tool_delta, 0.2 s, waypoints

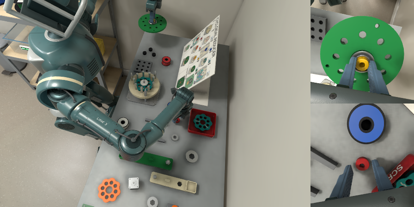R 141 853 418, -1 100 0, 81 0 59, 38. L 6 678 958, 0 100 -1, 25 1 97, 23. Base. Camera 883, 3 86 51, 100 -3 0

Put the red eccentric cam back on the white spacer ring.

R500500516500500500500 L500500499500500500491 B500500500
